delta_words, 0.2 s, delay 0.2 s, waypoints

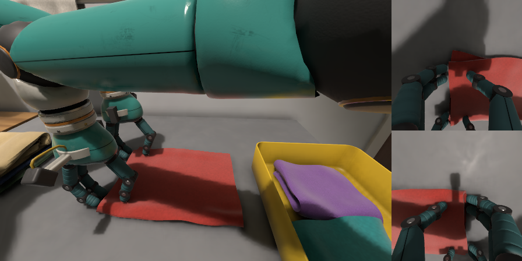R -159 255 205, 9 100 -1, -99 9 7, 35, tips 0 -27 146, 12 26 146, -12 25 147. L -155 255 340, 9 100 -1, 99 -9 -6, 35, tips 0 27 146, 12 -25 146, -12 -25 146. Base. Head 4 30. Camera 1060, 0 50 87, 100 0 0

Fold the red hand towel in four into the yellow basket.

R down 3 tipaway 0 open 1t500500500i500499500m500500500 L down 4 open 1i500500500m500500500 B500500500 E498498
